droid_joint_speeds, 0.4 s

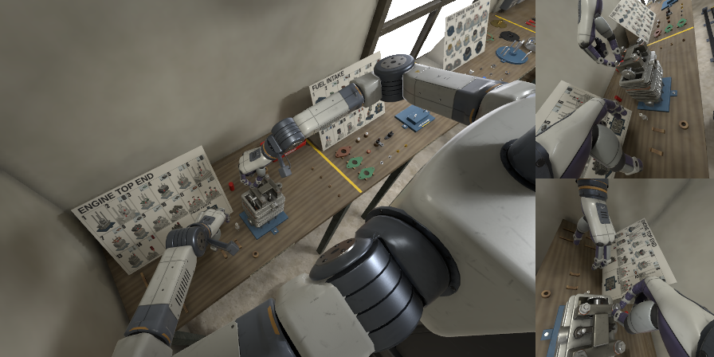R joints 70 12 -100 90 51 -43 32, 488 123 224, 0 0 -100, 50 87 0, 0, tips 27 40 124, 21 59 124, 7 44 74, -10 40 66, -21 39 60. L joints 19 72 -55 109 72 -29 -19, 418 295 170, 0 1 -100, -67 74 0, 81, tips 15 2 124, 24 -95 125, 6 -95 125, -10 -40 66, -22 -39 59. Torso joints 939. Base. Camera 88 344 950, 44 -31 -84, -58 -82 0

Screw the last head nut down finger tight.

[0.00, 0.00, 0.00, 0.00, 0.00, 0.00, 0.00, 0.90, -0.002, -0.088, 0.025, -0.002, 0.050, 0.012, 0.000, 0.000, 0.000, 0.000, 0.000, 0.000, 0.000, 0.000, 0.000, 0.00, 0.00, 0.00, 0.00, 0.00, 0.00, 0.00, 0.15, 0.000, 0.000, 0.000, 0.000, 0.000, 0.000, 0.000, 0.000, 0.000, 0.000, 0.000, 0.000, 0.000, 0.000, 0.000, 0.000, 0.000, 0.000, 0.000]
